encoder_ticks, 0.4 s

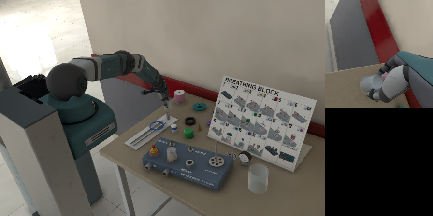R joints -21 100 35 7 -16, 727 266 38, 10 -15 -98, 83 56 0, 22, tips 15 20 124, 15 70 125, 6 44 68. Torso joints 904. Base. Camera -354 -816 996, 58 61 -54, 66 -74 -12
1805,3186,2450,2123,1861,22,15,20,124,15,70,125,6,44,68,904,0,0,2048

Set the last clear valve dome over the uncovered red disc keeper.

1805,3173,2468,2118,1861,7,15,28,123,16,63,124,6,44,64,905,0,0,2048
